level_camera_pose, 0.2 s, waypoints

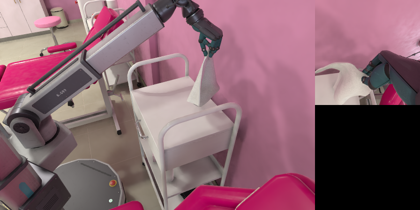R 178 372 754, 0 100 0, 93 0 -37, 2, tips 14 33 123, 23 49 119, 9 52 125, -8 28 65, -17 31 56. Camera 1453, -4 63 77, 100 7 0
R545593438500600500593500463002t500500500i500500500m500500500r500500500l500500500

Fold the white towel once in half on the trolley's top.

R545593438500600500593500463000t504523491i498493497m496487493r500500498l501500502
